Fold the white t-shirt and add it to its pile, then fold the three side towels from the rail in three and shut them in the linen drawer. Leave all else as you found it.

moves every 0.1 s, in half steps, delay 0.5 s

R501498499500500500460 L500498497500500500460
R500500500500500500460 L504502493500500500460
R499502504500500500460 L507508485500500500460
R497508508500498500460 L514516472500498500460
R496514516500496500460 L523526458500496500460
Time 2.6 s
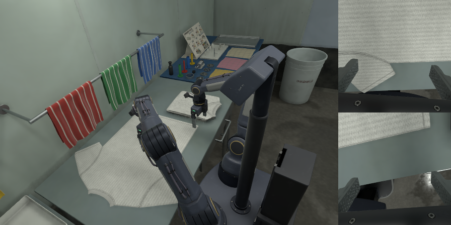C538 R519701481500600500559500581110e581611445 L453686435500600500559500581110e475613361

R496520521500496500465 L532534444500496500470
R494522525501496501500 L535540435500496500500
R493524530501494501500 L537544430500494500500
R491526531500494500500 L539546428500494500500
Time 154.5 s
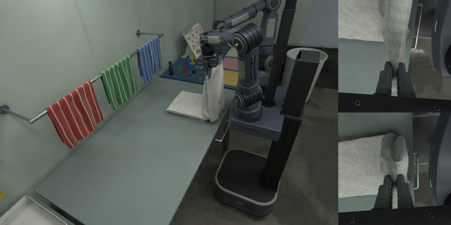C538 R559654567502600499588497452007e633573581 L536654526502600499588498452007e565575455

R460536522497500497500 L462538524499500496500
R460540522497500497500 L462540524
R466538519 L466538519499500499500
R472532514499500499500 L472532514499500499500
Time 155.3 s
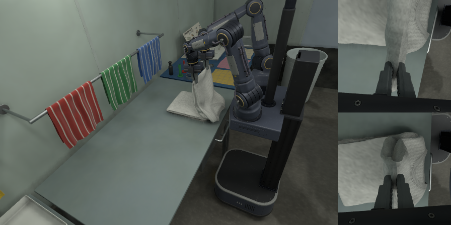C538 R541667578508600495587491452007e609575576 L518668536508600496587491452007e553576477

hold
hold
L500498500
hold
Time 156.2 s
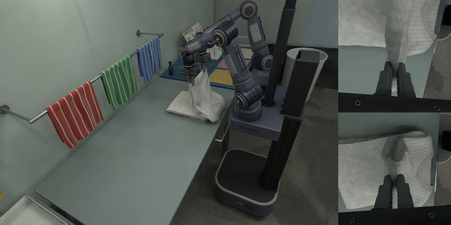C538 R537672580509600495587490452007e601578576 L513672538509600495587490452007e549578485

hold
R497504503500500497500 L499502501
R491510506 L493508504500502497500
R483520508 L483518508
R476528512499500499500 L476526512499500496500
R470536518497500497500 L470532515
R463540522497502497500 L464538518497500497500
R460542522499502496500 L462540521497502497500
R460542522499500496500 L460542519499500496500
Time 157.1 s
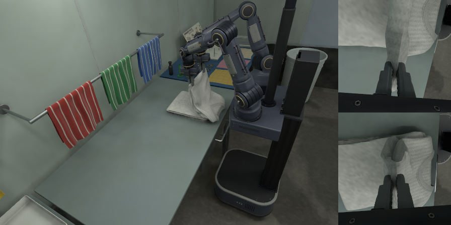C538 R536673580510599495587489452007e599578576 L513673539509599495587490452007e548578486

R462542521499500496500 L462538518499500496500
R464542521497500497500 L464538518499500496500
R464542521497500497500 L466540519499502496500
R466542522497500497500 L469542519499500496500
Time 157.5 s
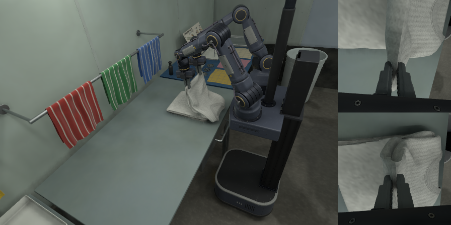C538 R529680584512599493587487452007e590583577 L506680542512599494587487452007e542583493

R467542518499500496500 L469542517499500496500
R472540517499500496500 L469540517497500497500
R473538515499500496500 L470540515497500497500
R473538518496500496500 L472542517499500496500
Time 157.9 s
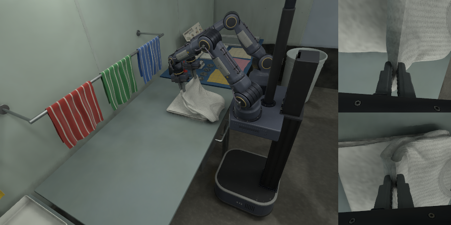C538 R521689588515598492586483452007e578591579 L498688546515599492586483452007e534590501

R473540518496500496500 L470542515499500496500
R473540518499500496500 L472542514497500494500
R473538515499500496500 L473538515
R474536514 L474536514497500497500
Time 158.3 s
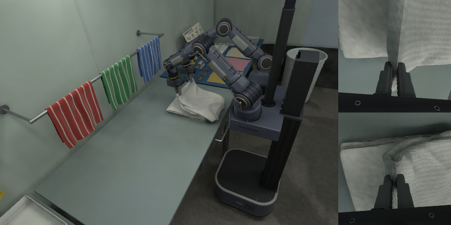C538 R514698592518598490586479453007e569601581 L491697550518598490586479452007e527599507

R477532511497500497500 L479530513497500497500
R479530510499500496500 L483530511499500496500
R482528510499500496500 L482528510499500496500
R486524508 L483524508
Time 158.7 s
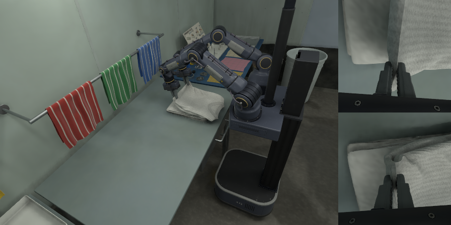C538 R508705596522597488585475453007e562612584 L485705553521597489585476453007e521610513

R489522508499500499500 L486520508499500499500
R490520507497500497500 L489518508497500497500
R494514506 L493514507
R497508503 L497508503
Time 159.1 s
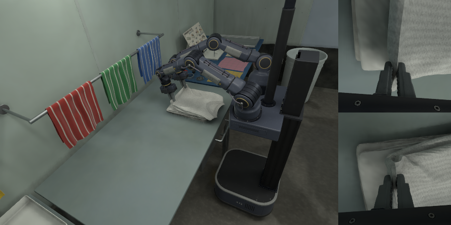C538 R502714599525596487584472454007e556624586 L479713556525596487584472453007e517621517

L500502500
L501500499
hold
hold
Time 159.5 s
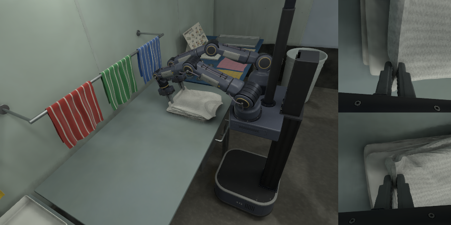C538 R499719601527595485583469454007e553634587 L476718558527595486583470454007e514630519

hold
hold
hold
hold
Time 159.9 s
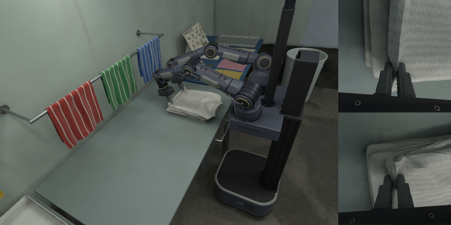C538 R498720601527595485583469455007e553636588 L475720559527595485583469454008e514633520

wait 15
R501500499 L501500499
R500502500 L500502500
R499504501 L499504501
R499506501 L497504503
R499506501 L496506501
R499506501 L496506501
L497504500
R500502500 L497502500
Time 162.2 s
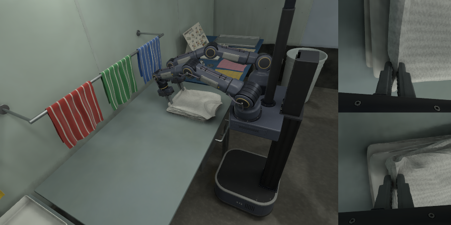C538 R498720601527595485583469454007e553637588 L475720559527595485583469454008e514633520

R501500499501502501500
hold
hold
hold
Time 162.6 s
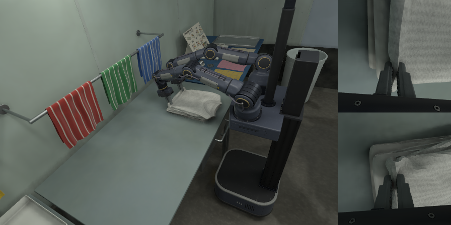C538 R497722602527595485583469454007e552640588 L474721560527595485583469454008e514636521

R501500499500500500521 L503498500500500500521
hold
hold
L501500499
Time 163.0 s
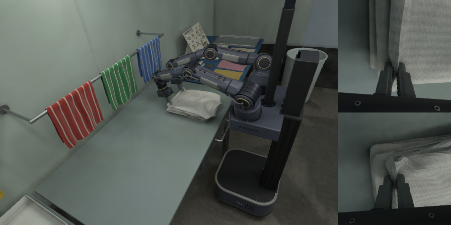C538 R497722602527595485583469454007e552640588 L473722560527595485583469454008e513637521

hold
hold
hold
hold
hold
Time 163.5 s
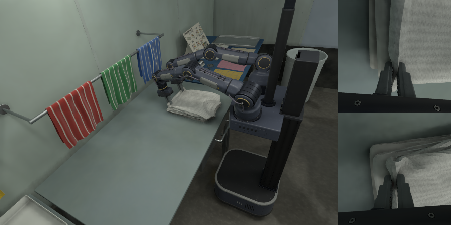C538 R497722602527595485583469454007e552641588 L473722560527595485583469454008e513637521

R500498500501500501500 L501498499501500501500
R497498503501498504500 L497498500501500504500
R491496506504498510500 L493496504506500509500
R487494507506500511500 L489496508507500513500
R482494510508500514500 L483494511508500514500
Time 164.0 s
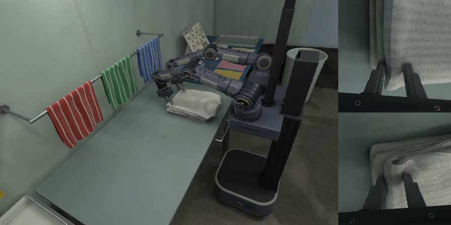C538 R497722602527595485583469454028e552640588 L473722560527595485583469454029e513637521

R477494514510500516500 L479496513508500517500
R477490514510500518500 L479492513510500518500
R480484511510500518500 L480486511510500518500
R486472508510500518500 L486472508510500518500
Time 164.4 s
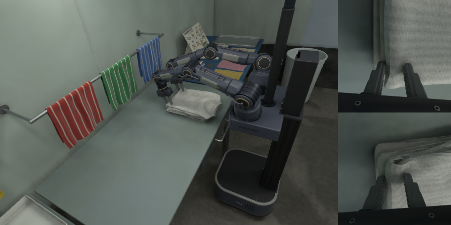C538 R495722603523596487585474454028e552639588 L472722560523596488584473453029e514636521

R491460506510500518500 L489460506510500518500
R499446504511500520500 L497446503511500520500
R501438501511500520500 L501438501511500520500e530432485
R503440497510500518500 L506436500510500518500e531436486
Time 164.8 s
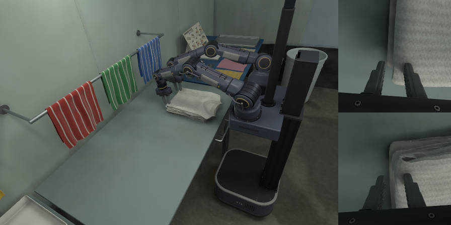C538 R490721605512599493587486452028e553635587 L467721563512599493587487452029e515631520

R503448497508500514500 L506446500508500514500e526452486
R501462499507500510500 L503462500507500510500e517466489
R501476499504500507500 L501476499504500507500
R501488499
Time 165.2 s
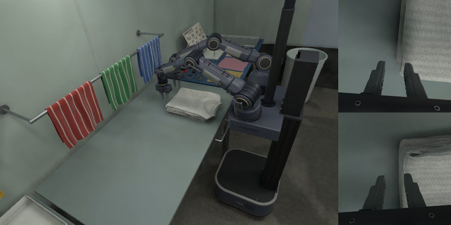C538 R488712607498600501588502452028e557622585 L465712564498600501588502452029e518620517

L501494499
hold
hold
R504496499503496500522 L503496497501498501522
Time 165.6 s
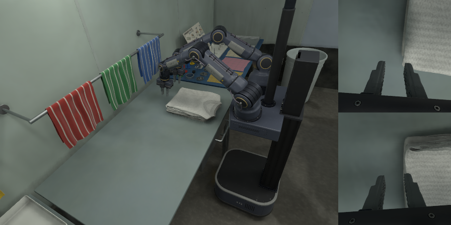C538 R488703606489599506587513452028e562611582 L465703564489599506587513452029e524608514

R507494501506492503500 L503494494504492501500
R511490503508486506500 L503490489508486503500
R513486504511480506500 L503488486513480507500
R514482506515474507500 L506484483515474507500
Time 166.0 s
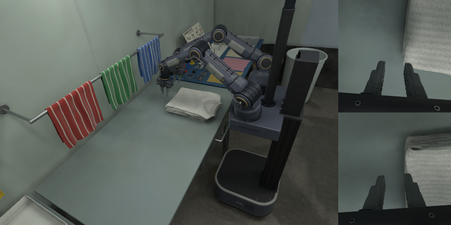C538 R488702606488599507587514452028e563609582 L465702564488599507587514452029e524607514

R515480507518470507500 L506482483518470507500
R517480506520470509500 L504480482520470509500
R517480506520470509500 L503480480518470510500
R518480507520468509500 L503480480518468510500
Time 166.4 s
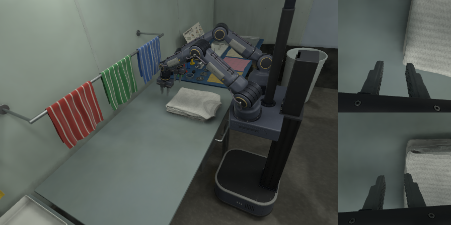C538 R489701607485598510590518460035e565607581 L465700563485598510590517459041e525605512

R518480504518468507500 L503480480520468509500
R518480504517470509500 L504480479518470507500
R517478506518470510500 L504478479518470507500
R518478507520468509500 L504478479518468510500
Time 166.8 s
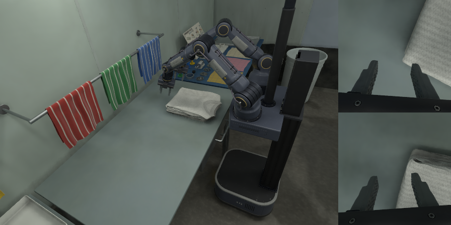C538 R492697608476595519595527482050e570600579 L466697560476595519594527481051e529598507

R520478506520470509500 L504478482518468510500
R517478506520470509500 L504480482520470509500
R514478503521470510500 L502478482521472507500
R511478506524474507500 L500478483523474509500
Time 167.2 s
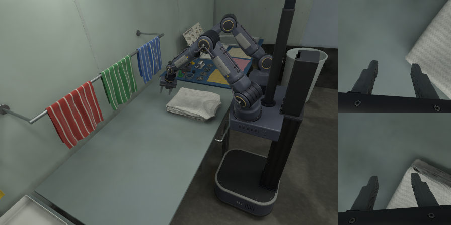C538 R496693609466591524594534508050e576594578 L466693555466591525594533507051e535592504

R510478504525478509500 L499478484525476509500
R507478504528480509500 L499478487528478509500
R504478504531480509500 L496478490530480510500
R503478503532482510500 L496478493531482512500
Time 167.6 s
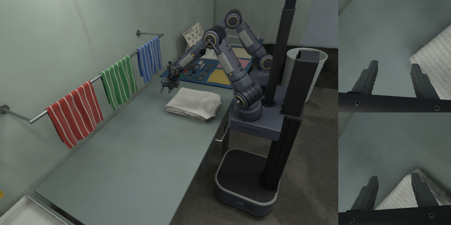C538 R499689611454584528587536533050e582588577 L467689552454584528587536532051e541587503

R503476503532482510500 L494476491532482510500
R501474501532484510500 L496474490532484510500
R503474503532484510500 L499474490532484510500
R503476503532482510500 L499476490532482510500
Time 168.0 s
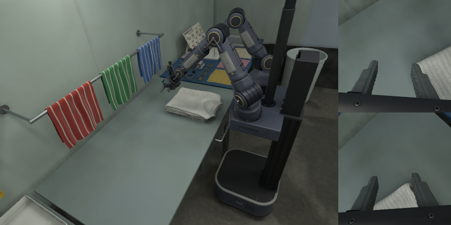C538 R500685612444575534578533553050e584585569 L466685549444575535578533553051e545584500

R504476504531482512500 L497476491531482509500
R504476504532482510500 L497476491532482510500
R503474503532484510500 L496476490531484512500
R501476501530484510500 L497478491528486509500
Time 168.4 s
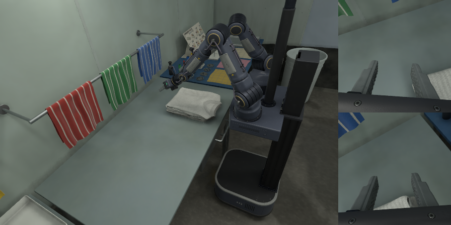C538 R500680613434562543568524570050e580589550 L465680547434562543568525569051e544582494

R504480501524486510500 L499480493524486507500
R506486503517490506500 L500484494517490506500
R504492504511494503500e487530484 L500490497510494504500
R501496501506498503500e492520489 L501494499506498503500
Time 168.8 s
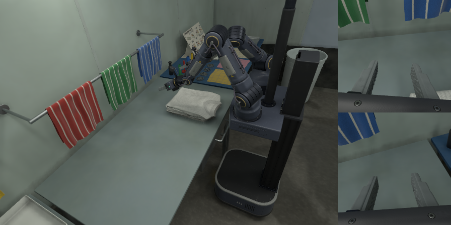C538 R501675613424547546556511582050e575599533 L464675545424546546557511582051e541583489

R503498500
L503498500
hold
hold
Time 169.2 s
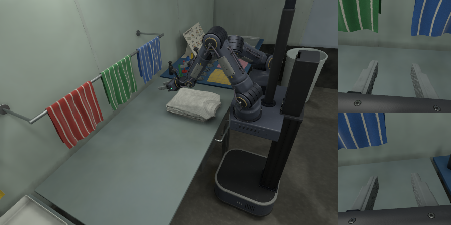C538 R501672614418536545548501587050e571608525 L463672544418536546549501587051e539583488

hold
hold
R503500503 L503498503
hold
hold
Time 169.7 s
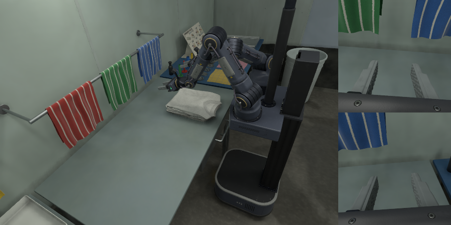C538 R501671614418534545548500588050e571611524 L463672543418534546549500587051e539584488

hold
R500498500504500499530 L501498501497500503530
R499498501510498499500 L500498506493500507500
R493498501517498497500 L498498510490500513500
R490498504523498497500 L496498513486502520500
R486498503530498496500 L491500517481502524500
R484498504535498496500 L490500521476502527500
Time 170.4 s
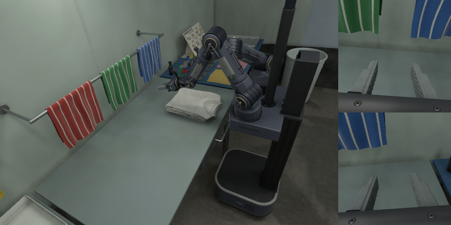C538 R501672614418534545548500588050e570611524 L463672544418534546549500587051e539584488

R482498504537498495500e483596463 L491498523474502528500
R483498505537496495500 L493498521476504529500
R483498503537496495500 L493496521477504528500
R483498503538498496500 L493496524477502528500e490526541
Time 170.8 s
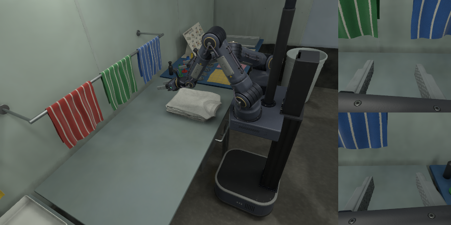C538 R499671614418531548547489588071e568617520 L462672545415531544549510587070e539585493

R483496503538498496500e494586489 L493498524476502529500
R483496503537496495500e494564497 L493498521476502529500
R484496504537496495500e494560503 L493498524476504529500
R484496504537498495500 L493496524477502528500
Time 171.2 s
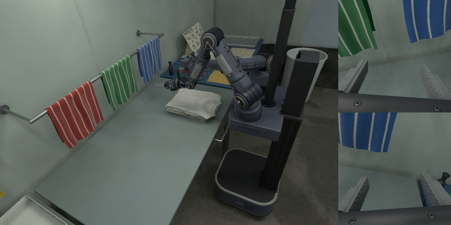C538 R496671615418523552545469584080e565634513 L460672549412522541547532583081e539589504

R484498504537498495500e497560506 L493498524477502528500
R483494503537496495500e494546514 L494494523477502528500
R483498503537496495500e496548516 L494498523476504529500
R482500501537496495500e496552516 L493500521476504529500
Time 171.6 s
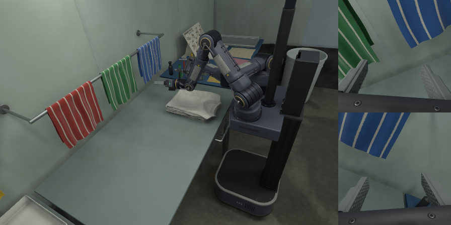C538 R492671616417511555542446573080e564651510 L457672554409511540540554574081e538594514

R482498501537498498500e494538517 L493498521477502528500
R482498501537498498500e491522520 L493500524477502528500
R480498503537498498500e487508524 L491498525477500528500
R476504504537500498500e484508527 L488506525479498529500
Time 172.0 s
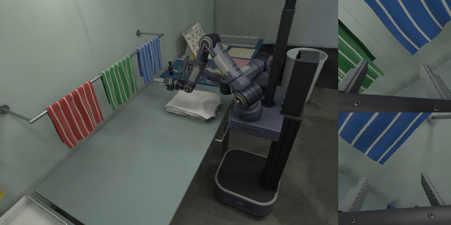C538 R487670617416499554537425555080e563663512 L455671559409498541526575561081e539601523

R474504508537504500500e483508531 L481508524481496532500
R473504510535506502500e483508534 L476510524484494532500
R472504511537508503500e481508538 L474510525484492532500
R472506511535508505500e480510542 L477514525484492532500
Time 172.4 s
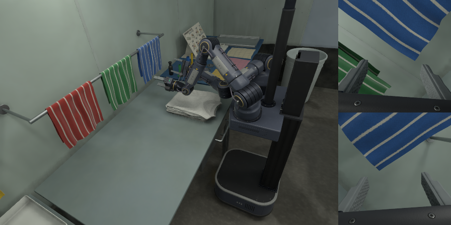C538 R483670617415487551533412534080e562670515 L453671564411487545511588546081e539608530

R474504511531508506500e480508542 L480512522487492530500
R480504508527508505500e483504539 L486510520491494525500
R486502506520506503500e486498531 L490506513493494518500
R492500500514502503500e490494524 L494502506494496511500
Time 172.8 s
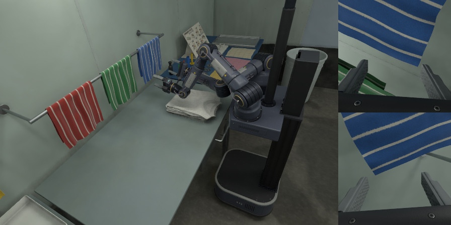C538 R477671619416475547533406509080e559672521 L449673569414474545489594533081e539620538

R496500499507500501500 L499502501
hold
L503500500500500500500
hold
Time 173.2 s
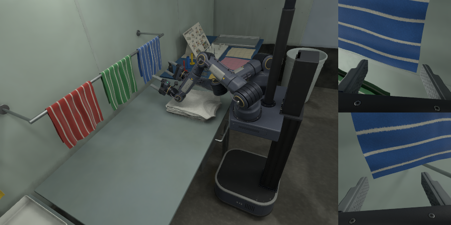C538 R471673621420461545536408486080e555673529 L444676575419461544468592523081e536634542

hold
hold
R501496499
hold
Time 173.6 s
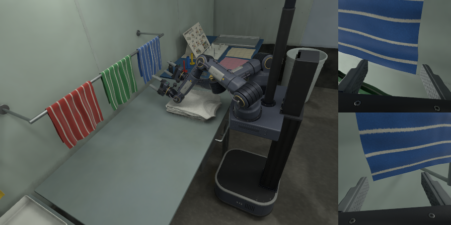C538 R470673621421458544537409480080e554672531 L443677575420458543463591520081e536637543

R503496497
hold
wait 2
Le489500491
Le473492479
